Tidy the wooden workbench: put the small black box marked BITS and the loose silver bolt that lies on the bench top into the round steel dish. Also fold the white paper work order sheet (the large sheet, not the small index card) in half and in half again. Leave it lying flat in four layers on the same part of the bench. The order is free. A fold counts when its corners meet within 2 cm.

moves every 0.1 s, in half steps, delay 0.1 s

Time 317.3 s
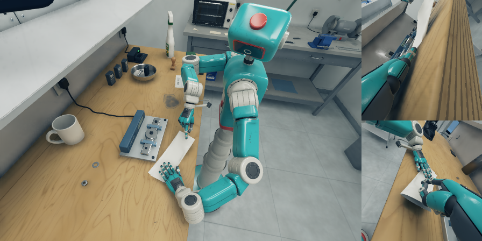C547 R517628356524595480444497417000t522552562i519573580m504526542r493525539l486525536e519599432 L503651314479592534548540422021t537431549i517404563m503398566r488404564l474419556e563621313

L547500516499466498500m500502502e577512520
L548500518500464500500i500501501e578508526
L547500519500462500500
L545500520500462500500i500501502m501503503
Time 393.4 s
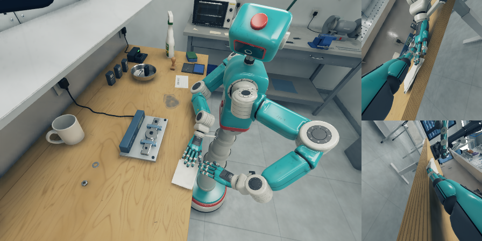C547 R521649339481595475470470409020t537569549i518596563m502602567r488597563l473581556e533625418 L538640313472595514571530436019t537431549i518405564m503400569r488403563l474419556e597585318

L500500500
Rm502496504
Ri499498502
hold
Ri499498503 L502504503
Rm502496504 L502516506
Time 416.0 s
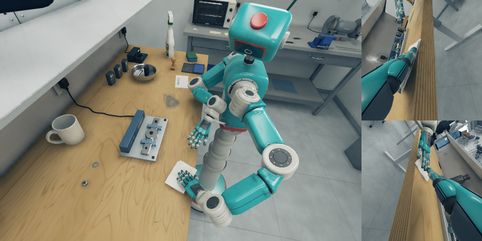C547 R528638352479597484451476416020t537569549i518595564m503601567r488597563l473581556e530622423 L517648304478597511539519410021t537431549i517404562m503397566r488403563l474419556e571596306

L482498481500484500500
L471498471500476500500i500502502
L464498464500472500500
L460498462500472500500i500502503
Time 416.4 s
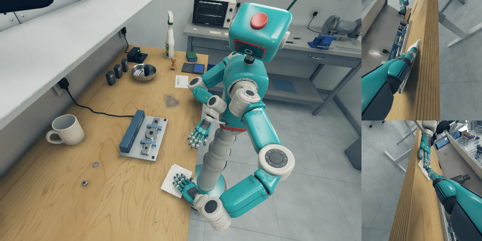C547 R528638352479597484451476416020t537569549i518595564m503601567r488597563l473581556e530622423 L512648299477597509550520416021t537431549i518405563m503397566r488403563l474419556e566597305

L458498463498470501500
L461498468497472499500
L466498472499476498500
L480498482500484500500i500503503
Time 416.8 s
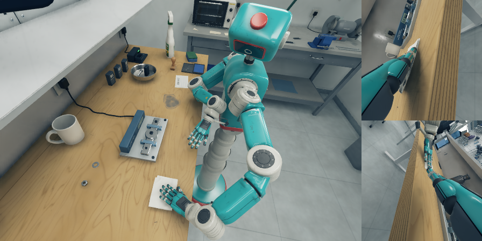C547 R528638352479597484451476416020t537569549i518595564m503601567r488597563l473581556e530622423 L505648291475597504565520426021t537431549i518404563m503397566r488403563l474419556e561597305

L494498495498492501500
hold
Li499503503
hold
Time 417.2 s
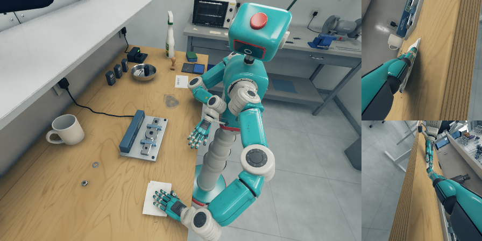C547 R528638352479597484451476416020t537569549i518595564m503601567r488597563l473581556e530622423 L501648289475597502570520431021t537431549i518405563m503397566r488403563l474419556e558597305

Li499503504
hold
L504496502
L502484503i500504504
L502470503
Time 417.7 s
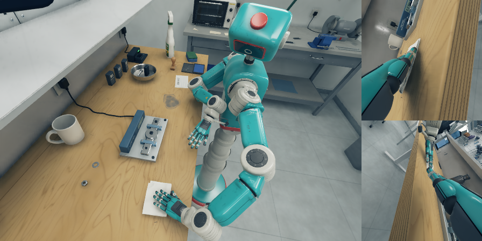C547 R528639352479597484451476416020t537569549i518595564m503601567r488597563l473581556e530622423 L502648289475597502570520431020t537431549i517405564m503397566r488403563l474419556e558597305

L503460505i500501501
L510454500i500498498
L521450488i500497497
L532448476
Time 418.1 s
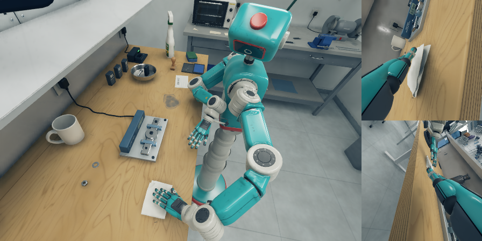C547 R528638352479597484451476416020t537569549i518595564m503601567r488597563l473581556e530622423 L502639288475597502570519431020t537431549i517407566m503397566r488403563l474419556e562595305

L540446466
L539452469
L525472483
hold
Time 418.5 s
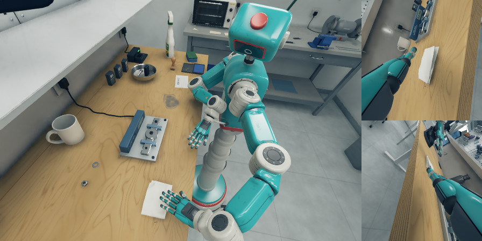C547 R528638352479597484451476416020t537569549i518595564m503601567r488597563l473581556e530622423 L509630282475597502570519431020t537431549i517405564m503397566r488403563l474419556e564594305

hold
hold
hold
hold
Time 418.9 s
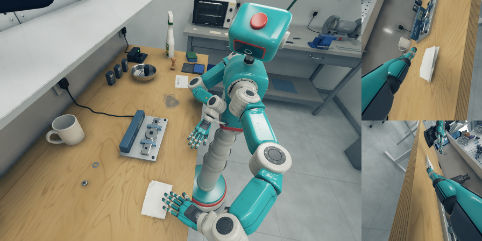C547 R528639352479597484451476416020t537569549i518595564m503601567r488597563l473581556e530622423 L509629281475597502570519431020t537431549i517405564m503397566r488403563l474419556e564594305

hold
hold
hold
hold
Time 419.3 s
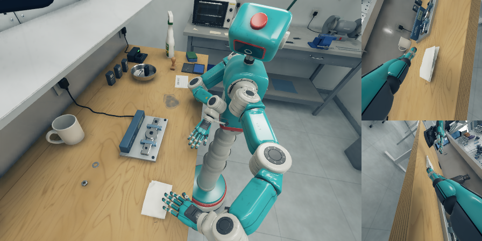C547 R528638352479597484451476416020t537569549i518595564m503601567r488597563l473581556e530622423 L510629281475597502570519431020t537431549i517405564m503397566r488403563l474419556e564594305

hold
hold
hold
hold
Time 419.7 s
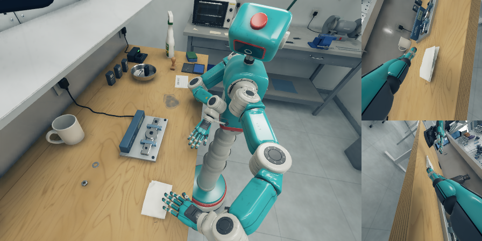C547 R528638352479597484451476416020t537569549i518595564m503601567r488597563l473581556e530622423 L510629281475597502570519431020t537431549i517405564m503397566r488403563l474419556e564594305

done
